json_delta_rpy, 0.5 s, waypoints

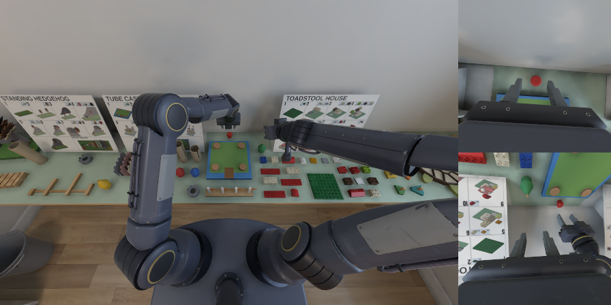R 495 -171 217, 73 16 -66, -20 98 2, 34. L 634 2 97, 41 0 -91, 0 -100 0, 52. Base. Head 0 54. Camera 46 -1 683, 58 0 -82, 0 -100 0

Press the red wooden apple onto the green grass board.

{"right": {"position": {"x": -0.1, "y": 0.1, "z": 0.0}}, "left": {"position": {"x": 9.8, "y": -10.1, "z": -21.0}, "rotation": {"roll": -0.1, "pitch": -0.7, "yaw": 0.0}}, "base": {"forward": 0.0, "left": -0.2, "turn_left": 0.0}, "head": {"pan": -0.1, "tilt": -0.1}}
